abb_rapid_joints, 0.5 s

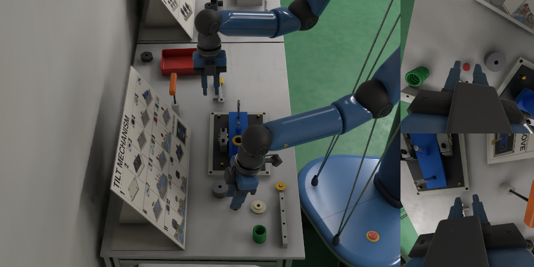R joints -1 24 86 9 -107 -65, 586 -175 107, 5 14 -99, 93 -36 0, 24. L joints -3 32 61 2 -79 -8, 677 177 44, 24 -4 -97, -19 -98 0, 30. Torso joints 754. Base. Camera 1071 987 1286, -24 -63 -74, -92 40 -4
T_ROB_R: MoveAbsJ [-1.0,24.3,86.1,8.6,-106.9,-65.0], vmax, fine, tool0;
T_ROB_R: g_MoveTo 23.9;
T_ROB_L: MoveAbsJ [-3.1,32.2,61.0,1.8,-79.1,-8.0], vmax, fine, tool0;
T_ROB_L: g_MoveTo 29.7;
Set_torso [753.8];
Set_base [0.0,0.0,0.0];

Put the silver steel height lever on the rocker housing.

T_ROB_R: MoveAbsJ [8.2,13.7,91.7,11.3,-102.9,-75.7], vmax, fine, tool0;
T_ROB_L: MoveAbsJ [-3.0,32.3,60.8,1.8,-79.0,-8.0], vmax, fine, tool0;
Set_base [-0.1,0.0,0.0];
